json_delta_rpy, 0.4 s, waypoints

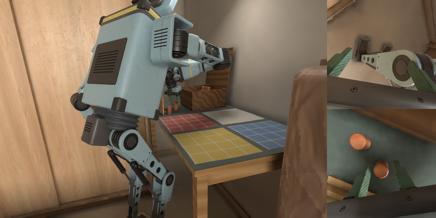R 328 -27 825, 27 0 -96, -1 -100 0, 46. L 93 234 463, 24 -43 -87, 9 -88 46, 110. Base. Camera -558 -711 1073, 72 65 -24, 66 -75 -6

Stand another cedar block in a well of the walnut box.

{"right": {"position": {"x": 0.1, "y": -0.1, "z": 0.2}, "grip": 0.15}, "left": {"position": {"x": 0.2, "y": -0.1, "z": 0.0}}, "base": {"forward": -0.2, "left": 0.0, "turn_left": 0.0}}
